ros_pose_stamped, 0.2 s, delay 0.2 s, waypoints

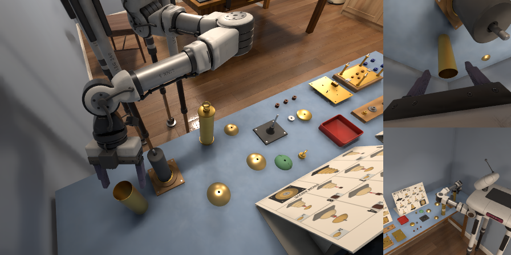R 659 -350 161, 36 -29 -89, 63 78 0, 84. Base. Camera 918 -294 618, -50 32 -81, 61 79 -7
pose: {position: {x: 0.6593, y: -0.3499, z: 0.1606}, orientation: {x: 0.324, y: 0.916, z: -0.081, w: 0.224}}
gripper: {position: 0.0842}
base: {forward: 0.0000, left: 0.0000, turn_left: 0.000}

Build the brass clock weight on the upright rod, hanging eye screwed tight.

pose: {position: {x: 0.6799, y: -0.3658, z: 0.1086}, orientation: {x: 0.323, y: 0.916, z: -0.078, w: 0.225}}
gripper: {position: 0.0742}
base: {forward: 0.0004, left: -0.0003, turn_left: 0.000}
